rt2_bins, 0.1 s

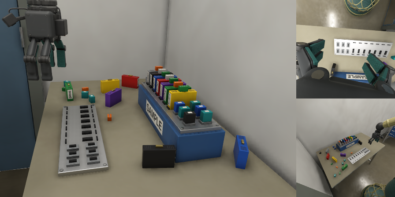R 632 -73 255, 0 0 -100, 0 100 0, 112. Base. Camera 837 -689 435, 7 93 -37, 100 -5 5

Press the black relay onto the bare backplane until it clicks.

0 128 128 128 128 128 128 0 128 128 128
